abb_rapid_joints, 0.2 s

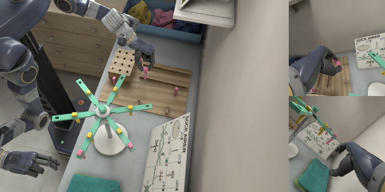R joints 105 18 -10 109 85 -108 -65, 255 -476 1053, 59 -2 -81, 80 21 57, 70, tips 15 4 125, 24 89 126, 6 89 125, -10 40 66, -21 39 60. L joints 7 68 -50 104 26 -113 82, 504 -2 1148, 14 -31 -94, -94 -34 -3, 7, tips 15 -32 124, 15 -62 125, 7 -44 65, -10 -42 58, -21 -41 52. Torso joints 632. Base. Camera 623 -575 1893, -10 50 -86, 97 25 3
T_ROB_R: MoveAbsJ [105.1,18.1,-9.9,109.0,85.0,-108.3,-64.8], vmax, fine, tool0;
T_ROB_R: g_MoveTo 70.3;
T_ROB_R: Set_thumb [14.9,3.9,124.6];
T_ROB_R: Set_index [23.8,89.2,125.5];
T_ROB_R: Set_middle [6.3,89.1,125.4];
T_ROB_R: Set_ring [-9.8,40.4,66.3];
T_ROB_R: Set_little [-20.9,38.7,59.9];
T_ROB_L: MoveAbsJ [6.5,67.7,-49.5,103.5,25.8,-112.9,81.8], vmax, fine, tool0;
T_ROB_L: g_MoveTo 6.6;
T_ROB_L: Set_thumb [15.3,-31.8,124.3];
T_ROB_L: Set_index [15.5,-62.2,125.4];
T_ROB_L: Set_middle [6.7,-44.5,64.5];
T_ROB_L: Set_ring [-10.2,-42.0,57.7];
T_ROB_L: Set_little [-21.5,-41.2,52.2];
Set_torso [632.3];
Set_base [0.0,0.0,0.0];

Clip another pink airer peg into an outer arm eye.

T_ROB_R: MoveAbsJ [105.1,18.2,-9.9,109.0,85.1,-108.3,-64.7], vmax, fine, tool0;
T_ROB_R: g_MoveTo 70.7;
T_ROB_R: Set_index [23.9,89.3,125.5];
T_ROB_R: Set_middle [6.3,89.2,125.5];
T_ROB_R: Set_ring [-9.8,40.5,66.3];
T_ROB_R: Set_little [-20.8,38.7,59.9];
T_ROB_L: MoveAbsJ [-0.5,75.2,-48.5,93.9,26.1,-113.7,84.4], vmax, fine, tool0;
T_ROB_L: g_MoveTo 0.0;
T_ROB_L: Set_thumb [16.1,-38.9,122.2];
T_ROB_L: Set_index [16.5,-55.2,123.6];
T_ROB_L: Set_middle [6.7,-44.6,64.5];
T_ROB_L: Set_ring [-10.2,-42.2,57.6];
T_ROB_L: Set_little [-21.1,-40.8,52.4];
Set_base [-0.1,0.0,0.0];
